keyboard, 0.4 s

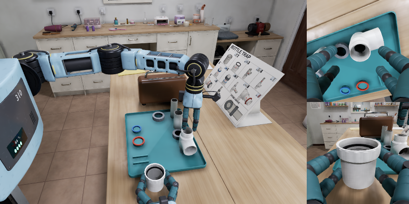R 1 517 357, -17 0 99, 99 0 17, 50, tips 18 -31 130, 19 34 131, -19 33 131, -19 -31 131. L 136 467 578, 0 100 0, -19 0 -98, 62, tips 18 39 131, 19 -39 131, -19 -39 131, -19 39 131. Base. Camera 608, 0 55 83, 100 1 0

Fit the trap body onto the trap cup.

R> x15 L> a6 f43 s2 x15 thumb 0 -5 0 index 0 6 0 middle 0 6 0 ring 0 -6 0
